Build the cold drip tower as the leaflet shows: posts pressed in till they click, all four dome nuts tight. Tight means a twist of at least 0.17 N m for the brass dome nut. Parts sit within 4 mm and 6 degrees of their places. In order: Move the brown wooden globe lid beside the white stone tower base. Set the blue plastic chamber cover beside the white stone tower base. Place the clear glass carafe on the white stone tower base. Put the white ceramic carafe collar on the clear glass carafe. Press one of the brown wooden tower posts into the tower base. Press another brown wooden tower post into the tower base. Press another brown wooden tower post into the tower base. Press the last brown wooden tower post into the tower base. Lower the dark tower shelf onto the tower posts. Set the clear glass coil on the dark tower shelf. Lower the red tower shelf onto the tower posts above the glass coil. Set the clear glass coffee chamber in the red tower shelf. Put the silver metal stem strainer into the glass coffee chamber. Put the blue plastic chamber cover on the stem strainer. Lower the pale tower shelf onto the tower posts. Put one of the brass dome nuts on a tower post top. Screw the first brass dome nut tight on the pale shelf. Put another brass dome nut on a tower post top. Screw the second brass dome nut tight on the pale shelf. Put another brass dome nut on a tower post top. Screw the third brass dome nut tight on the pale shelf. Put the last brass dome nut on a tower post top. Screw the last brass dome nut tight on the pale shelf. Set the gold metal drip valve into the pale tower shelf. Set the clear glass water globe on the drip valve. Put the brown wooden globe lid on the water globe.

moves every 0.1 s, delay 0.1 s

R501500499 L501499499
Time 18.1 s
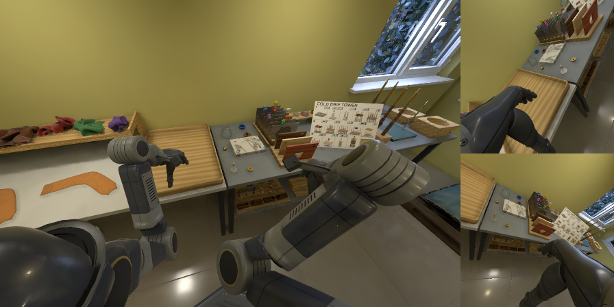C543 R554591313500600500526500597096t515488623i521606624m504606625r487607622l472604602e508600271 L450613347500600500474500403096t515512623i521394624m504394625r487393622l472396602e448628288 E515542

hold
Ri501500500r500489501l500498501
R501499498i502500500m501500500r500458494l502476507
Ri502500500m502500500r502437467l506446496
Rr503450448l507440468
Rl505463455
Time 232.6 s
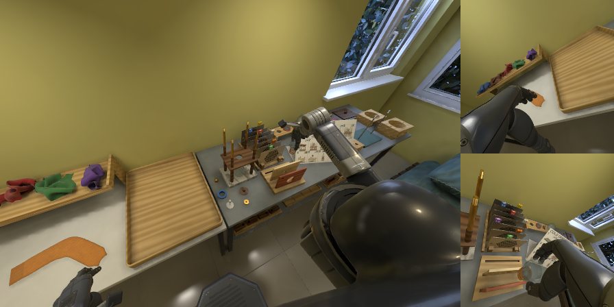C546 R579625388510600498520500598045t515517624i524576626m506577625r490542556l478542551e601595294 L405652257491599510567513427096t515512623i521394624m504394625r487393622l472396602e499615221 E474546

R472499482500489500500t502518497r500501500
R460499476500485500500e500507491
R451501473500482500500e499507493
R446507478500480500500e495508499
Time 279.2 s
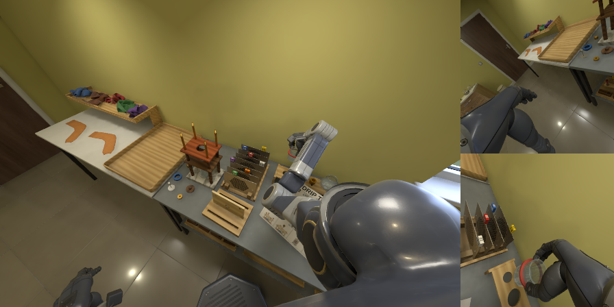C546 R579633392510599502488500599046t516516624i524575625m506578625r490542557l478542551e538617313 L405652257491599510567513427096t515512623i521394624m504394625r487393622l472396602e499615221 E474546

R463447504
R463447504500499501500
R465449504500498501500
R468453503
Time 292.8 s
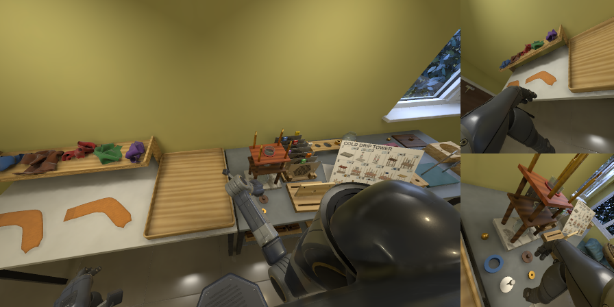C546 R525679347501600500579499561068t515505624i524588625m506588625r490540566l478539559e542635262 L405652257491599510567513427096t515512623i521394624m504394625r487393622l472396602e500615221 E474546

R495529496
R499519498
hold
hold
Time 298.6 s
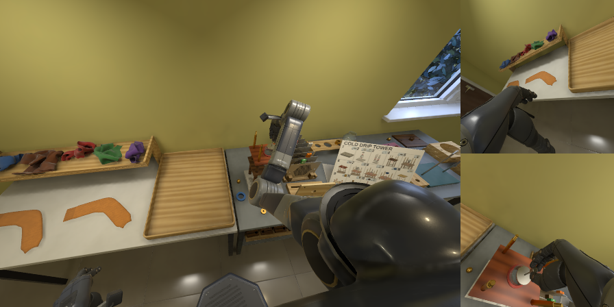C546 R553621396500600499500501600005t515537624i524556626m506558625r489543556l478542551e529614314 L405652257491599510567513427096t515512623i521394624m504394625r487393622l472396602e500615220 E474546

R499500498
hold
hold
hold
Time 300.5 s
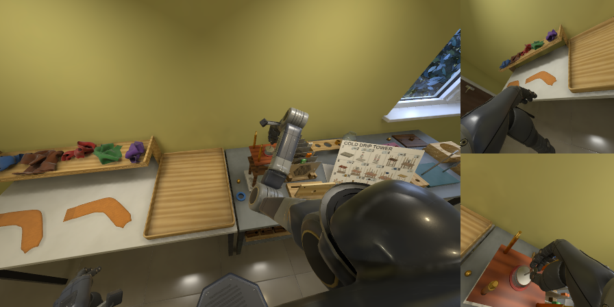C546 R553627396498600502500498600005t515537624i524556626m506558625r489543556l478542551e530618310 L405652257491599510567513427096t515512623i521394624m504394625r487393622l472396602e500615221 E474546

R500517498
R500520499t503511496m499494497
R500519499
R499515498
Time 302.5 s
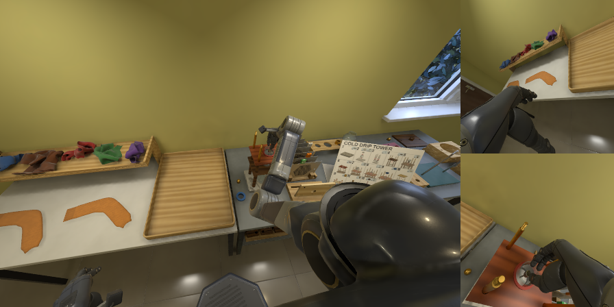C546 R553630396498600502500498600013t515532625i524560626m506560625r489543556l478542551e529618310 L405652257491599510567513427096t515512623i521394624m504394625r487393622l472396602e499615221 E474546

R477455481500507500500r500498506l500499504
R463469469499514500500i500500499m501501500r500499504l501497504
R454483461498519499500r500499507l501498504
R450495459498521499500i500499500l501499503
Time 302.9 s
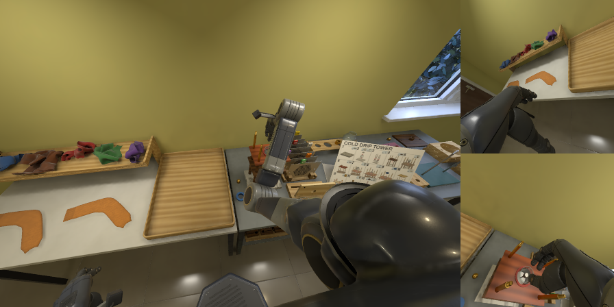C546 R541613386498600502515498599015t515532625i524562625m506561625r490541561l478539556e521618307 L405652257491599510567513427096t515512623i521394624m504394625r487393622l472396602e499615220 E474546

R450504459498522499500t500501499r500499503
R454512461498521499500r500500502l501500502
R464529469499514499500
R476548479499507500500l500500501
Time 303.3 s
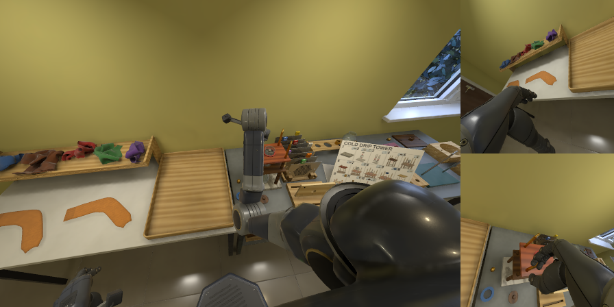C546 R521616370500600501544499590014t515533624i524561625m507562625r490540566l479539559e516624292 L405652257491599510567513427096t515512623i521394624m504394625r487393622l472396602e500615221 E474546

R489559489
R498562496
R501563499500500500500
R500563499
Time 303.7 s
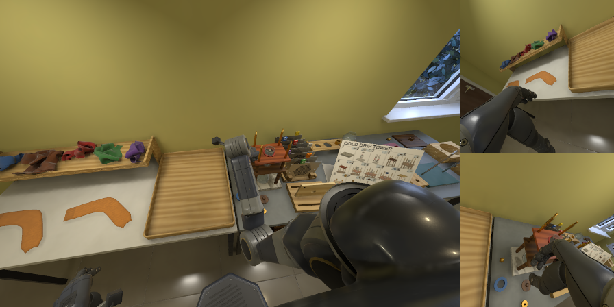C546 R516642366500600500548500588014t515533624i524561625m507562625r490540566l478539560e526632277 L405652257491599510567513427096t515512623i521394624m504394625r487393622l472396602e500615221 E474546

R500563499
R500563499
R500562499
R500559499
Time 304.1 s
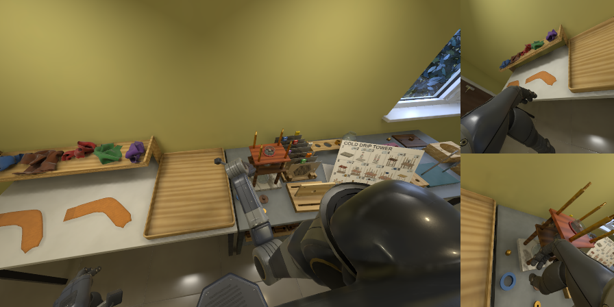C546 R516671366501600500548500588014t515533624i524561625m507562625r490540566l478539560e533635270 L405652257491599510567513427096t515512623i521394624m504394625r487393622l472396602e500615221 E474546

R501552499
R500544499
R500535499
R500525499
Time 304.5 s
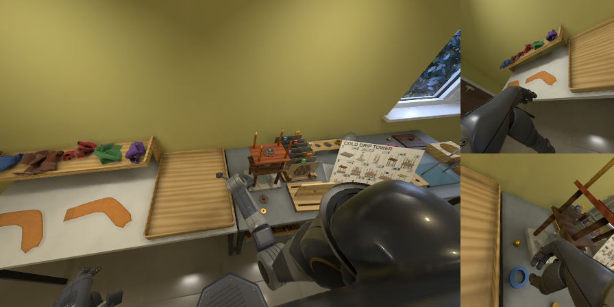C546 R516693365500600500548500588014t515533624i524561625m507562625r490540566l478539560e534635269 L405652257491599510567513427096t515512623i521394624m504394625r487393622l472396602e500615221 E474546

R500512499
hold
hold
R500500499t500495500i500505500m500505500
R500502500t500486500i500514500m500513500
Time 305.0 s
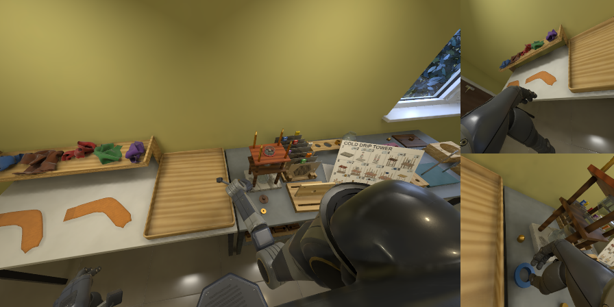C546 R516698366500600500548500588014t515533624i524561625m507562625r490540566l478539560e534635270 L405652257491599510567513427096t515512623i521394624m504394625r487393622l472396602e500615221 E474546

R499505500t500479500i500521500m500520500
R498509499t500475500i500525500m500524500
R498514499
R500519499
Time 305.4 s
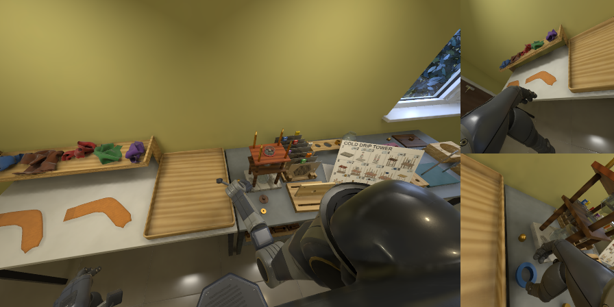C546 R516702366500600500548500588063t515508624i524587626m507586625r490540566l478539560e533634271 L405652257491599510567513427096t515512623i521394624m504394625r487393622l472396602e500615221 E474546

R501517499
R500512499
R500508499
R500506499
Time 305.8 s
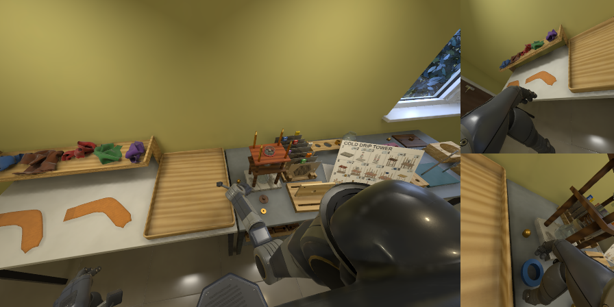C546 R516709366500600500548500588074t515502624i524591626m507591625r490540566l478539560e532634272 L405652257491599510567513427096t515512623i521394624m504394625r487393622l472396602e500615221 E474546

R500503499
hold
hold
Rt500507500i500496500m500495500
hold
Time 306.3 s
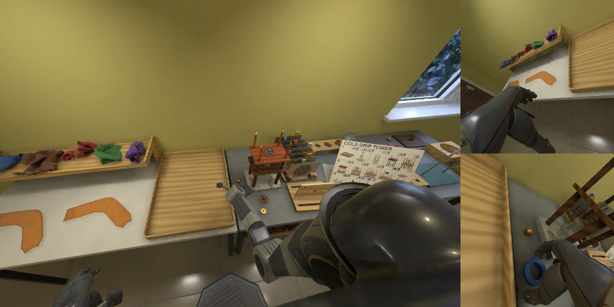C546 R516710366500600500548500588074t515503624i524591626m507591625r490540566l478539560e532634272 L405652257491599510567513427096t515512623i521394624m504394625r487393622l472396602e500615221 E474546

Rt500507500i500496500m500495500
Rt500506500i500496500m500495500
Rt500505500i500495500m500495500
Rt500504500i500495500m500495500
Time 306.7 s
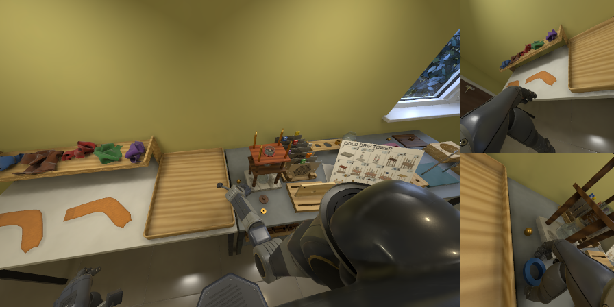C546 R516710366500600500548500588058t515512624i524586626m507584625r490540566l478539560e532634272 L405652257491599510567513427096t515512623i521394624m504394625r487393622l472396602e500615221 E474546

Rt500504500i500495500m500495500
Rt499499500i500495500m499500500
Ri500495500m500501500
Ri500495500
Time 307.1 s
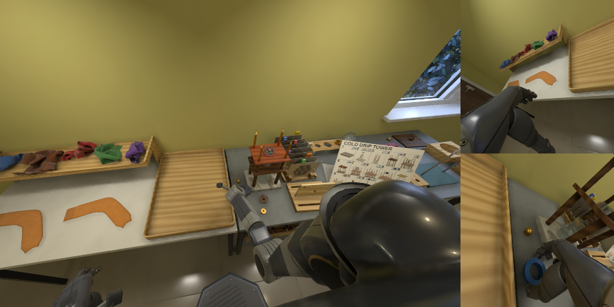C546 R516710366500600500548500588054t515512624i524580626m506582625r490540566l478539560e532634272 L405652257491599510567513427096t515512623i521394624m504394625r487393622l472396602e500615221 E474546

Rt501505500i499499500m500498500r500500499
Rt501513499i499497499m500494499r500500497l501500498
Rt502519498i499494499m500491499
Rt501518498i499491499r500500497l501501497
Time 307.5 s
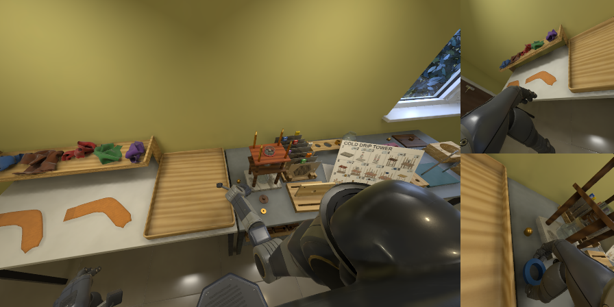C546 R516710366500600500548500588051t515514624i524579625m506581625r490540565l479539558e532634272 L405652257491599510567513427096t515512623i521394624m504394625r487393622l472396602e500615221 E474546

Rt501518498i499490499m500490498r500500497
Rl501500498
Rr500500497l500500498
Rt501518497l500500498
hold
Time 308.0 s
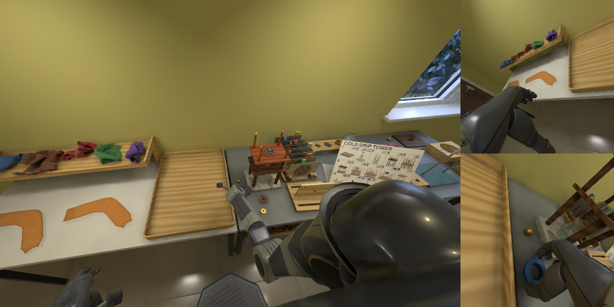C546 R516710366500600500548500588050t515514624i524578625m506580625r490540560l479540554e532634272 L405652257491599510567513427096t515512623i521394624m504394625r487393622l472396602e500615221 E474546

Rr500501497l500501498
R501492499
R501477498
R502462496500499500500r500501498l500501498
R503450492500497500500
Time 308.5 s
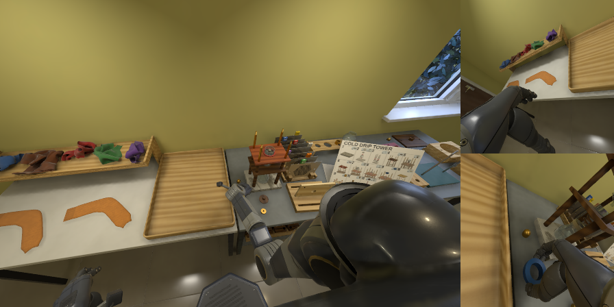C546 R516703365500600500548500588050t515515624i524578625m506580625r490541557l478541552e534635269 L405652257491599510567513427096t515512623i521394624m504394625r487393622l472396602e500615221 E474546

R505443488500496500500
R506440486500495500500
R506440486499494500500
R506439486499494500500
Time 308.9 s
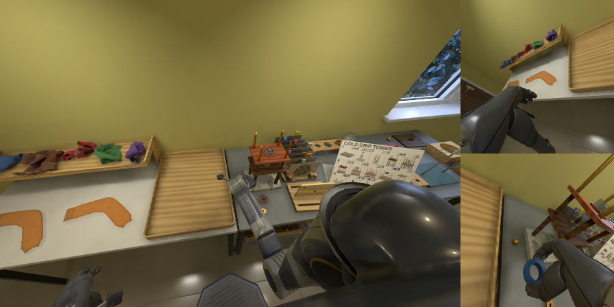C546 R518678360500600501542499591050t515515624i524578625m506580625r490542556l478542551e540635264 L405652257491599510567513427096t515512623i521394624m504394625r487393622l472396602e500615221 E474546

R507439486499495500500
R508439486499495500500
R511439487500494500500
R517440488500494499500
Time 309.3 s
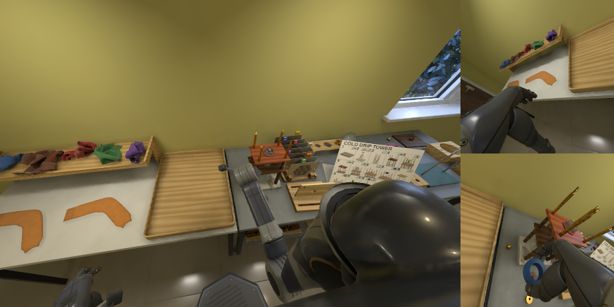C546 R521651355500600500534500594050t515515624i524578625m506580625r490542556l478542551e539635265 L405652257491599510567513427096t515512623i521394624m504394625r487393622l472396602e500615221 E474546

R527447492499495499500e480497520
R541458498499495500500e480496524
R550472506500495500500
R557487514500495500500
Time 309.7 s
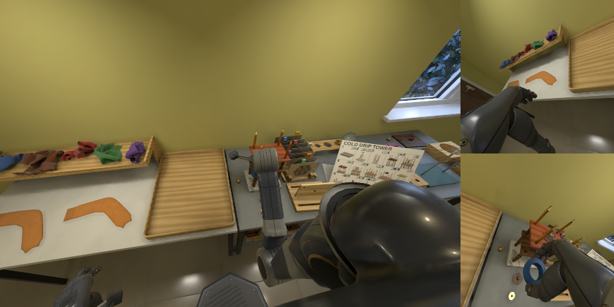C546 R536630353500600500526500597050t515515624i524578625m506580625r490542556l478542551e532634275 L405652257492599510567513427096t515512623i521394624m504394625r487393622l472396602e500615221 E474546

R551496526500494500500
R537499540500494499500
R520501551500496499500
R505503557501497499500
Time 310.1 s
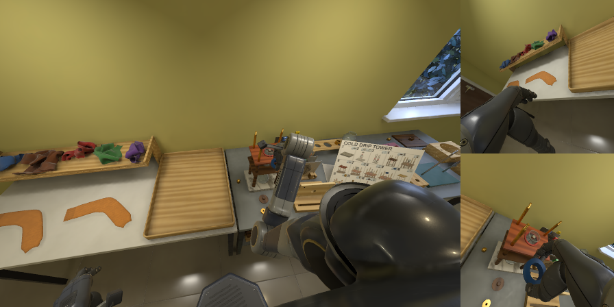C546 R554629367500600499517501598050t515515624i524578625m506580625r490542556l478542551e528628293 L405652257491599510567513427096t515512623i521394624m504394625r487393622l472396602e499615221 E474546

R496504555501498499500
R493505547
R493505538
R493504529
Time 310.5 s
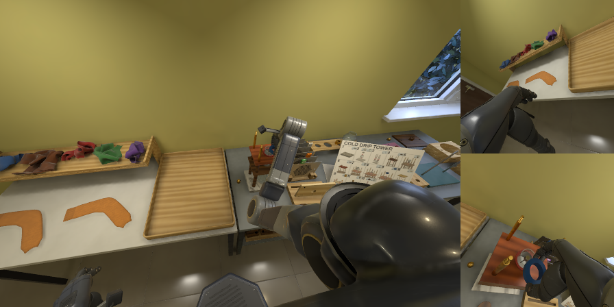C546 R554631390500600499515501599050t515515624i524578625m506580625r490542556l478542551e528621305 L405652257491599510567513427096t515512623i521394624m504394625r487393622l472396602e500615220 E474546

R495502518
hold
R498500500
hold
